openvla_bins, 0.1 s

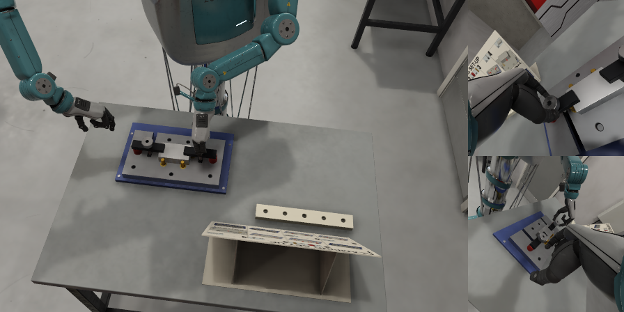R -403 -84 1226, -4 54 84, 100 -2 6, 41, tips 15 8 124, 15 85 125, 6 43 74. L -106 -26 1287, -4 55 84, 0 -84 55, 20, tips 16 -20 124, 15 -67 126, 7 -44 70. Base. Camera 1180, 4 -54 -84

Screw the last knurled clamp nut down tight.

128 128 128 128 128 128 109 128 128 128 128 128 128 128 128 128 128 128 128 128 128 128 12 128 128 128 128 128 128 128 128 128 128 128 128
